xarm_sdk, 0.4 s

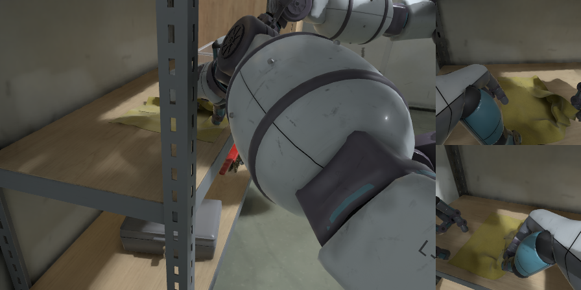R 539 -229 521, -1 48 -88, 100 1 -1, 0, tips 21 50 154, 25 67 156, 9 56 78. L 561 -76 506, 8 -60 -80, -100 -5 -6, 38, tips 21 -18 153, 21 -98 155, 9 -54 93. Camera 359 517 757, 22 -86 -45, -96 -27 4
right.set_servo_cartesian([538.8, -228.9, 520.5, -179.7, -28.5, 90.3])
right.set_gripper_position(0)
right.move_thumb(21.1, 50.4, 153.7)
right.move_index(24.9, 66.7, 155.7)
right.move_middle(8.6, 55.6, 78.3)
left.set_servo_cartesian([561.0, -75.9, 506.4, -175.4, -36.7, -89.8])
left.set_gripper_position(269)
left.move_thumb(21.1, -18.1, 153.1)
left.move_index(21.3, -97.9, 154.7)
left.move_middle(8.7, -54.2, 92.8)

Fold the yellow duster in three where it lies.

right.set_servo_cartesian([539.9, -230.1, 524.5, -179.7, -29.3, 90.9])
right.set_gripper_position(3)
right.move_thumb(22.9, 67.5, 147.4)
right.move_index(28.0, 47.9, 148.7)
right.move_middle(8.6, 55.3, 78.5)
left.set_servo_cartesian([561.5, -75.6, 505.6, -175.5, -36.7, -89.9])
left.set_gripper_position(271)
left.move_thumb(21.1, -18.0, 153.1)
left.move_index(21.3, -98.2, 154.8)
left.move_middle(8.6, -54.3, 92.6)
